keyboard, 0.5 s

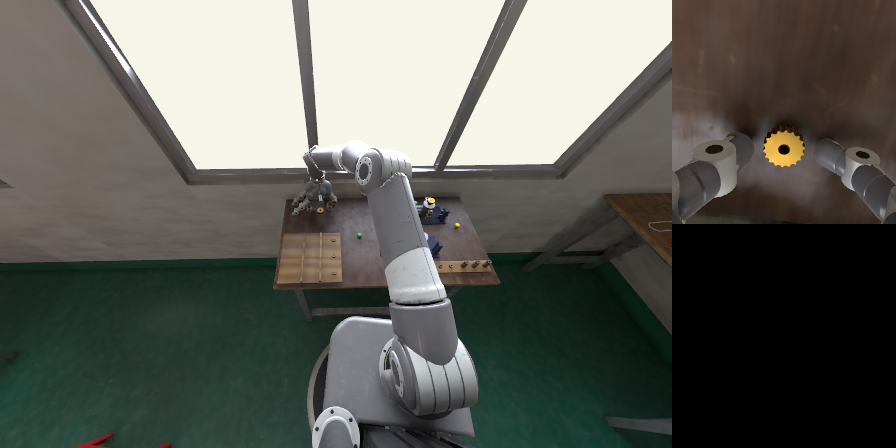R -74 807 684, 0 100 0, -99 0 -12, 44, tips 0 -35 176, 30 125 157, 0 33 178, -30 125 157. Base. Camera 1596, 0 81 59, 100 0 0

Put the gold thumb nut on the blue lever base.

> f3 x2 thumb 0 2 0 middle 0 -2 -1
